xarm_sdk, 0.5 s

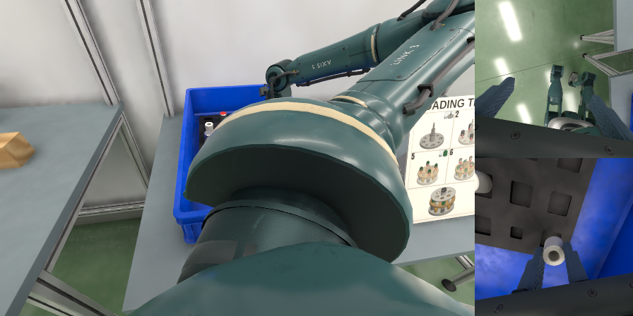R 110 -592 78, 0 -1 -100, -61 -79 1, 28. L 353 221 407, 0 0 -100, 0 -100 0, 110. Base. Head -72 42. Camera 55 -80 473, 23 -71 -67, -95 -31 0
right.set_servo_cartesian([109.5, -592.0, 78.2, 179.6, -0.6, -37.5])
right.set_gripper_position(213)
left.set_servo_cartesian([353.0, 220.5, 406.9, 180.0, 0.1, 0.0])
left.set_gripper_position(850)
base.move(0.0, 0.0, 0.0)
head.move(-72.0, 42.0)

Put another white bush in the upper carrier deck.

right.set_servo_cartesian([54.2, -672.6, 181.9, 179.6, -0.6, -54.2])
right.set_gripper_position(0)
left.set_servo_cartesian([352.9, 220.6, 407.1, 180.0, 0.1, 0.0])
head.move(-71.9, 42.0)
